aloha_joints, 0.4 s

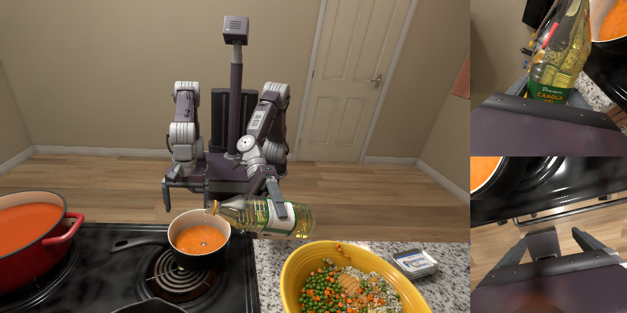R joints -5 16 92 0 72 5, 421 -156 14, 0 0 -100, 0 -100 0, 110. L joints -27 13 113 73 -38 -133, 588 90 117, 93 19 -33, -28 -25 -93, 77. Torso joints 505. Camera 1041 -38 545, -88 4 -47, 2 100 5
[-0.478, 0.233, 1.975, 1.282, -0.670, -2.329, 0.70, -0.089, 0.279, 1.605, 0.000, 1.258, 0.089, 1.00, 0.505]

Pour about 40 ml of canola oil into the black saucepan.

[-0.472, 0.230, 1.981, 1.268, -0.655, -2.284, 0.64, -0.089, 0.277, 1.608, 0.000, 1.257, 0.089, 1.00, 0.505]
